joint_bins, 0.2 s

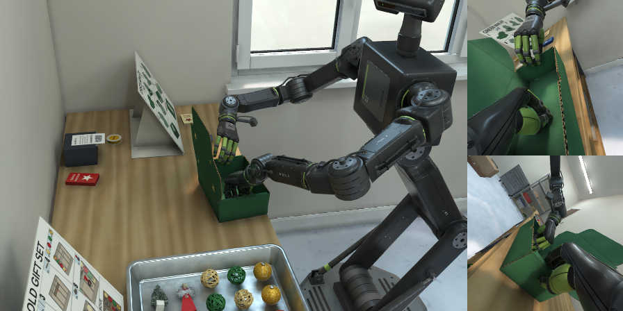R joints 34 39 -36 76 114 -61 -102, 527 -155 865, 36 45 -81, -11 89 45, 6, tips 14 36 125, 23 56 124, 3 59 126, -13 78 122, -28 60 109. L joints 70 28 -98 86 73 -31 0, 502 6 816, 3 -6 -100, -47 88 -7, 0, tips 15 -51 121, 22 -46 124, 7 -50 124, -13 -50 121, -28 -53 110. Torso joints 442. Base. Camera 806 1357 1791, -17 -85 -51, -98 19 2

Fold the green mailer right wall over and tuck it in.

136 129 120 129 118 127 144 0 128 128 128 128 128 128 128 128 128 128 128 128 128 128 128 128 128 128 128 128 128 128 0 128 128 128 128 128 128 128 128 128 128 128 128 128 128 128 128 128 128 128
